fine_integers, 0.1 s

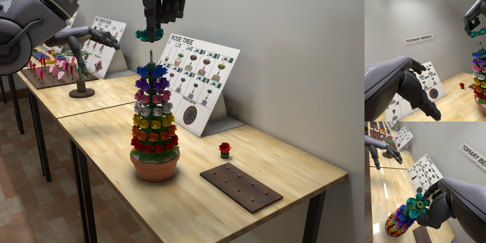R 491 -167 358, -6 5 -100, 75 67 -1, 23, tips 15 20 124, 23 71 125, 5 45 63, -12 42 56, -28 40 51. L 462 115 256, 45 -49 -75, -82 11 -56, 96, tips 15 12 123, 26 -105 124, 5 -106 125, -16 -106 122, -40 -102 103. Base. Camera 120 -822 468, 51 76 -39, 83 -56 0
49080,-16721,35798,-12541,-28002,-411,2259,1477,2023,12444,2264,7107,12535,500,4456,6264,-1173,4236,5588,-2770,3997,5144,46191,11468,25648,-17424,22905,-10908,9600,1505,1204,12307,2592,-10547,12442,500,-10624,12529,-1612,-10634,12169,-3973,-10205,10317,0,0,0

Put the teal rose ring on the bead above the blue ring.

49160,-16576,35653,-12524,-27955,-359,765,1617,2838,12330,2167,6351,12381,500,4460,6260,-1162,4240,5581,-2748,4005,5137,46198,11496,25656,-17423,22905,-10907,9600,1500,1194,12310,2591,-10540,12445,500,-10616,12531,-1611,-10632,12169,-3972,-10201,10319,-2,-17,1
